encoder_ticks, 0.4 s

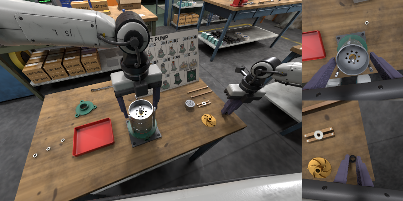R joints 98 72 -116 97 -89 71 -146, 428 -432 19, 0 1 -100, -17 -99 0, 19. L joints 109 13 -101 100 -73 80 -83, 393 -1 159, 0 0 -100, 22 -97 0, 100. Torso joints 343. Base. Head -7 50. Camera 146 -9 507, 63 -8 -77, -12 -99 0
3165,2870,723,3150,1032,2859,384,19,3287,2196,895,3187,1218,2961,1101,100,343,0,0,2048,1969,2622

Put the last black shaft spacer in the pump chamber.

3228,2892,768,3175,1054,2962,384,17,3333,2228,922,3178,1265,3005,1078,93,344,0,0,2048,1969,2622
